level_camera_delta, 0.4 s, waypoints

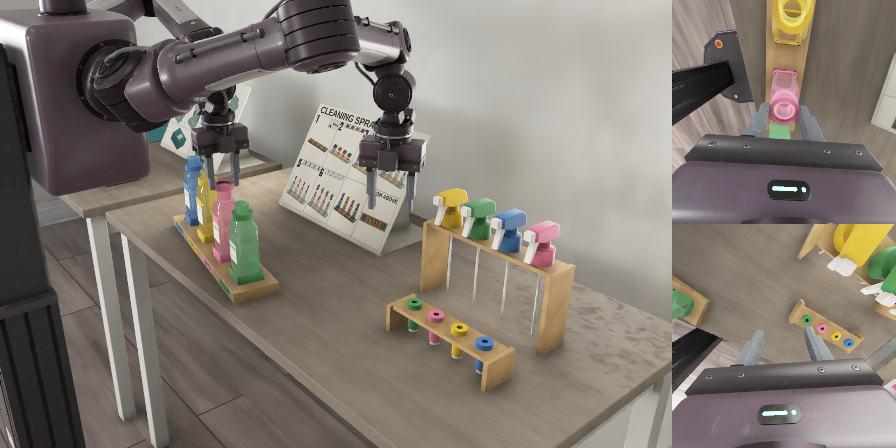R 99 443 1114, 0 100 0, 95 0 -30, 58. L -244 478 1332, 0 100 0, 88 0 47, 42. Base. Camera 679, 0 40 92, 100 0 0

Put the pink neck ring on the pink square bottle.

R500500500500500500500 L501523501500500500490 B500500500
